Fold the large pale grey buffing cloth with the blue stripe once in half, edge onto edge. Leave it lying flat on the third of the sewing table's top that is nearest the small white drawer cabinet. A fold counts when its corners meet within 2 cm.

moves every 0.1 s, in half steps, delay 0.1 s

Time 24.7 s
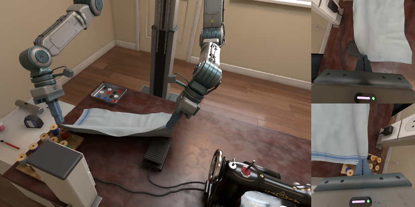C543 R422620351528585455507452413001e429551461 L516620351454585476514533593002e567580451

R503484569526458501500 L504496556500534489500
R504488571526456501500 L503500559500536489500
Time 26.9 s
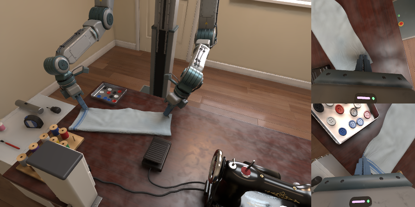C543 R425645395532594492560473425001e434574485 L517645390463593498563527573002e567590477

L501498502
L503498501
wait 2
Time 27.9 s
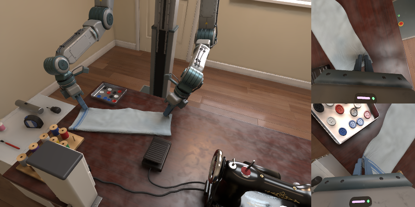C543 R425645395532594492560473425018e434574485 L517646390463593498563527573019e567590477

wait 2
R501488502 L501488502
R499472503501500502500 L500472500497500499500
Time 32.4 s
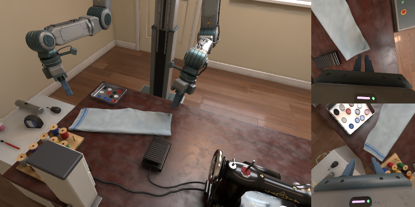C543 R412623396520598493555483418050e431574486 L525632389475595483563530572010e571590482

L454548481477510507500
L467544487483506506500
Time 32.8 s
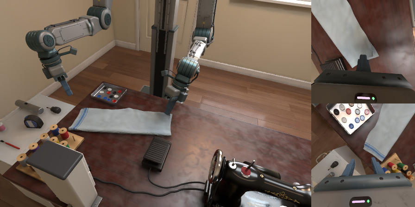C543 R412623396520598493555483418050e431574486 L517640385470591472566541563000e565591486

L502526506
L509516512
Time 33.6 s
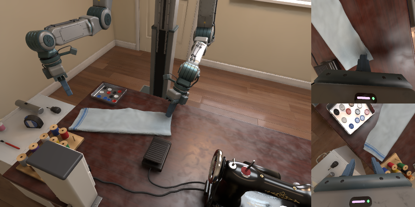C543 R412623396520598493555483418050e431574486 L520646389469591471566543562000e568592490

L525482525
L519466516502500499500
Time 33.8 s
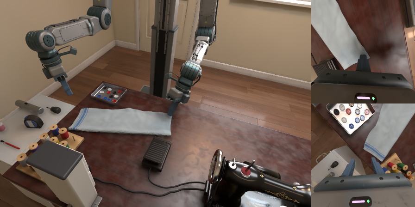C543 R412623396520598493555483418050e431574486 L522646391469591471566543562000e571592492

L517452511506498498540
L523438504515494494540
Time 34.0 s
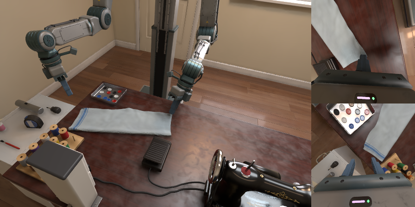C543 R412623396520598493555483418050e431574486 L524644392469591471566542562000e573591493

L528432500522490491540
L534430500527488492540
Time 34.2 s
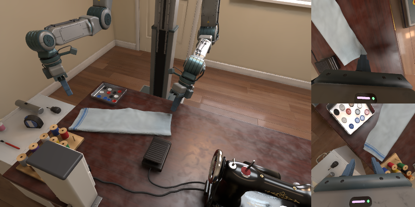C543 R412623396520598493555483418050e431574486 L525640393470592473566540564006e574591492

L536434499529486491523
L534438500527488492500
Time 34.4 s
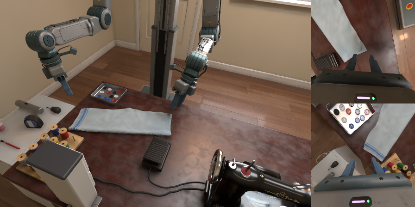C543 R412623396520598493555483418050e431574486 L528635392473594479564534569046e576591488

L530446501524490491500
L524454501519492493500
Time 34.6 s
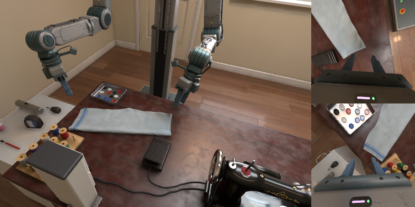C543 R412623396520598493555483418050e431574486 L531630392476596485562527573050e578590484

L518464502515492494500
L511476502
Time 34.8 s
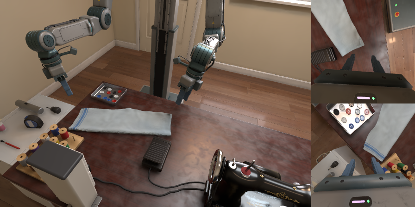C543 R412623396520598493555483418050e431574486 L533626392478597490561521576050e579589480

L505486502506498498500
L503492503
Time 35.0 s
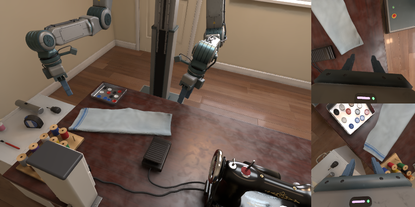C543 R412623396520598493555483418050e431574486 L534624392480598493560518578050e579588478

hold
hold
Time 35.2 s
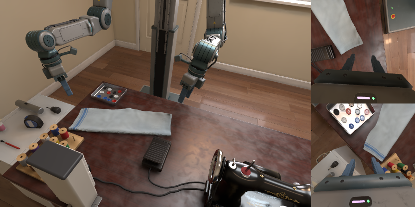C543 R412623396520598493555483418050e431574486 L534623392480598494560517578050e579588478

hold
L486514497500502496460
L470532490499502492460
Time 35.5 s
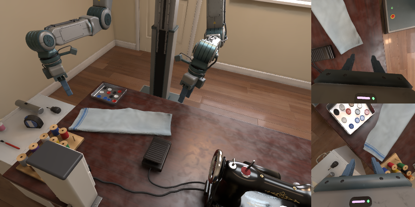C543 R412623396520598493555483418050e431574486 L534623392480598494560517578050e579588478

L452550486499504487460
L445558485499506485500
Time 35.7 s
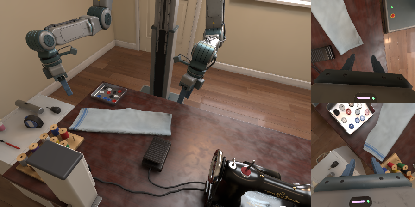C543 R412623396520598493555483418050e431574486 L533625392481598494561516578050e576589477

L440562484500508483500
L442562484500508483471
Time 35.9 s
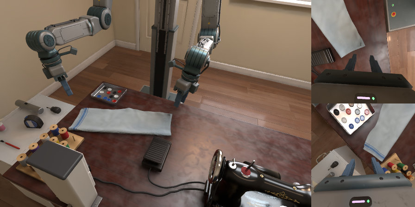C543 R412623396520598493555483418050e431574486 L529630390485599495562514577029e569590477

L447558484499506485500
L454550487499506487500
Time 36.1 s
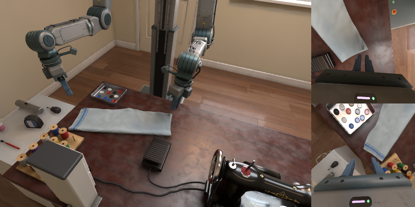C543 R412623396520598492555483418050e431574486 L524635389490599495564510576010e561590476

L469544491
L483540496
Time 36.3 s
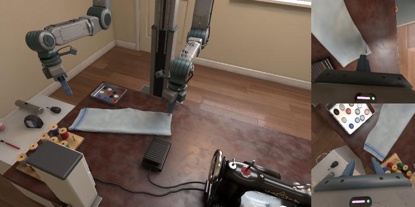C543 R412623396520598493555483418050e431574486 L520640387493600495566508575000e555589475

L494534500
L501526504
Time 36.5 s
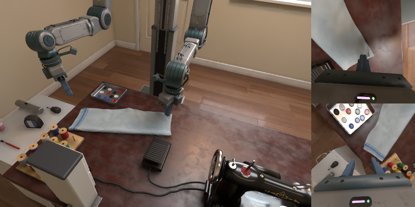C543 R412623396520598493555482418050e431574486 L518643387495600495567507574000e553589474

L508514510
L515508518
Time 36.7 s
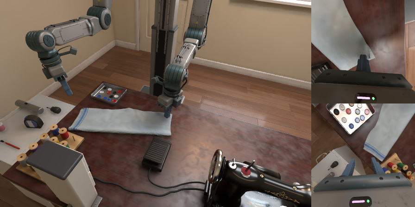C543 R412623396520598493555483418050e431574486 L518646387495600495567507574000e552589474

L519502521
L519502523
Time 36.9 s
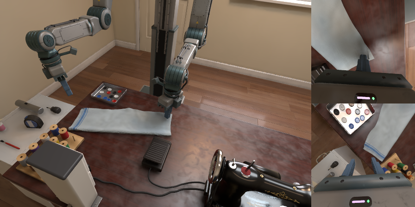C543 R412623396520598493555483418050e431574486 L519647388495600495567507574000e553589475

L516502520
L512502515
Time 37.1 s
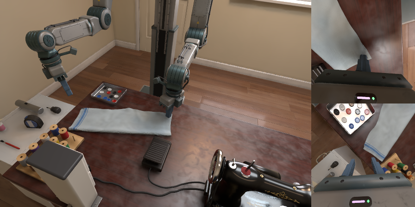C543 R412623396520598493555483418050e431574486 L521647389495600495567507574000e555590477

L508504510
L504504505
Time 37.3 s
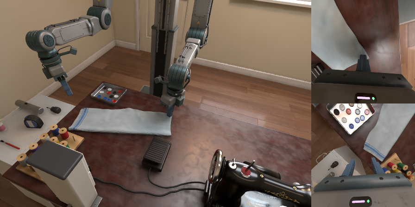C543 R412623396520598493555483418050e431574486 L522647390495600495567507574000e556590478

hold
L501502502
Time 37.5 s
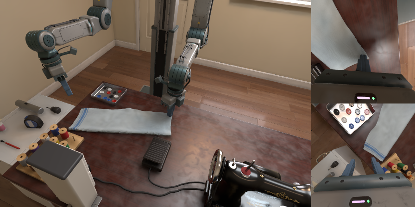C543 R412623396520598493555483418050e431574486 L522648391495600495567507574000e556590479

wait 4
L501494502
L501482504
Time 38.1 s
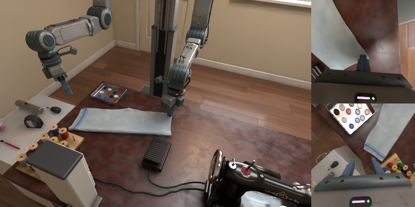C543 R412623396520598492555482418050e431574486 L522648391495600495567507574000e556590479

L505462502
L511440502500498504540
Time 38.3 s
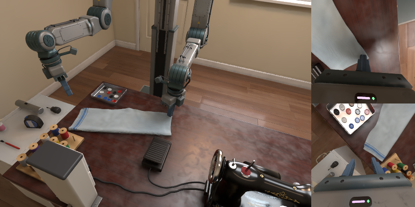C543 R412623396520598493555483418050e431574486 L522647391495600495567507574000e556590479

L524422501500494511540
L537412501499492515540
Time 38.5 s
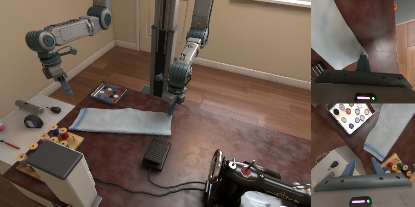C543 R412623396520598493555483418050e431574486 L522644391495600495567507574000e557590479

L542412499499492520540
L542418499499492520540
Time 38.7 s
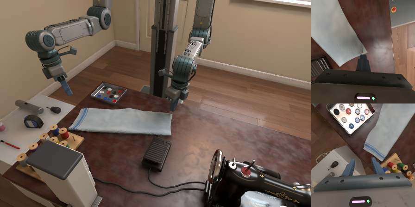C543 R412623396520598493555482418050e431574486 L525637391491599495565510576000e561590479

L535430502500494517536
L529444502501494513500
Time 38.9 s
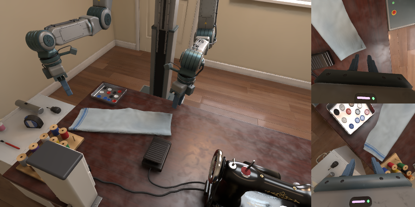C543 R412623396520598493555483418050e431574486 L528630391486599494562514577036e568590478

L518462502
hold
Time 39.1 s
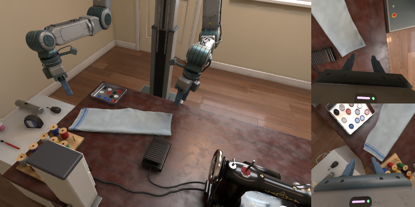C543 R412623396520598493555483418050e431574486 L531626391482598494560516578051e574589477

hold
hold
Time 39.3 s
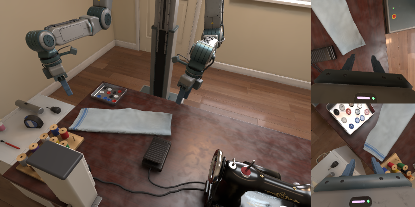C543 R412623396520598493555483418050e431574486 L532624391480598494559517579051e576589476

hold
hold
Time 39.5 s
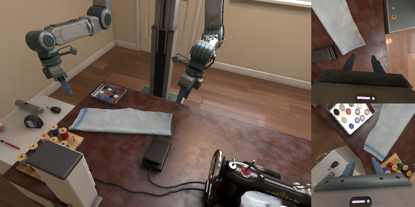C543 R412623396520598493555483418050e431574486 L532623391480598494559517579051e576588476

hold
hold
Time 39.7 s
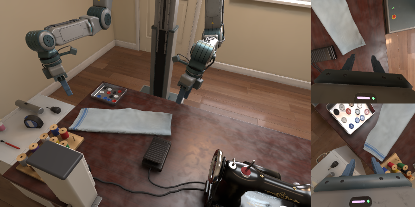C543 R412623396520598493555483418050e431574486 L532623391480598494559517579051e576588476

hold
hold
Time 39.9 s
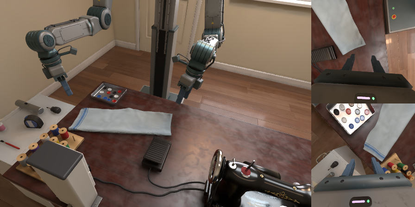C543 R412623396520598493555483418050e431574486 L532623391480598494559517579051e576588476

hold
hold
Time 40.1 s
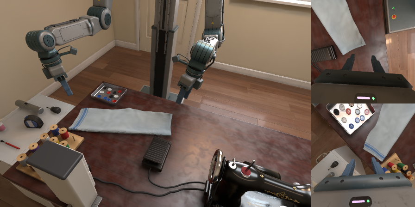C543 R412623396520598493555483418050e431574486 L532623391480598494559517579051e576588476

done
